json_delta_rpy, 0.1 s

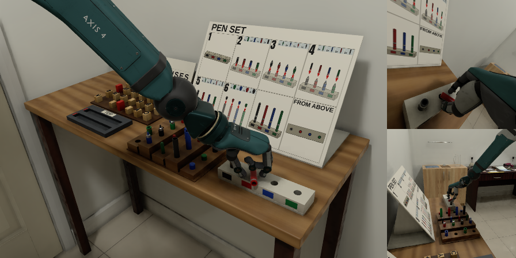R 665 -258 846, 20 9 -98, 78 -61 10, 13, tips 15 27 124, 15 67 125, 7 43 74. Camera 322 -692 1257, 39 78 -48, 88 -48 -7

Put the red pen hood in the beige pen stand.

{"arm": {"position": {"x": -0.7, "y": -0.8, "z": -0.5}, "rotation": {"roll": 0.8, "pitch": 0.1, "yaw": -1.2}, "grip": 0.14}}
